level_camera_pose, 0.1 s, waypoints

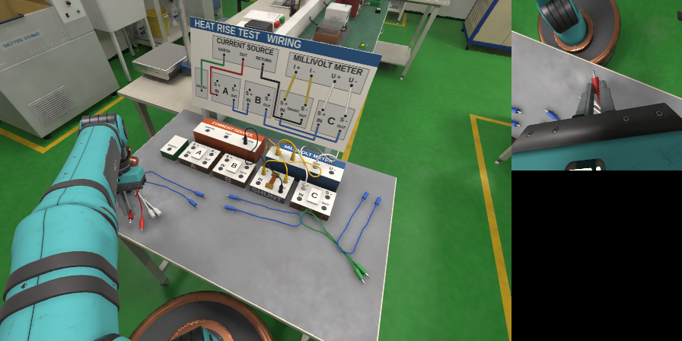R -336 592 354, 6 92 -40, -99 0 -16, 12. Camera 1484, 1 76 65, 100 -2 0
R416648338506592460401500484012

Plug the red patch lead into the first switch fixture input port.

R414640341506592460401500484000
